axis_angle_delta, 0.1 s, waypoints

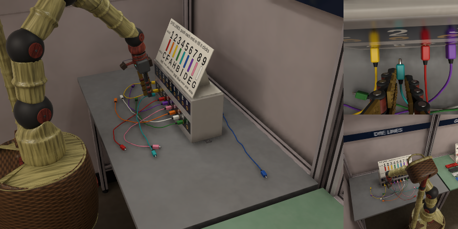R 533 274 930, 16 -1 -99, -1 -100 1, 13. Base. Camera 83 -1185 1737, 31 80 -52, 93 -38 -3

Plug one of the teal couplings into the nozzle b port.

position: 0.7 -0.1 -0.7; rotation: 0.36 -0.49 -0.80 0.8; gripper: 0.0
base: 0.0 0.0 0.0
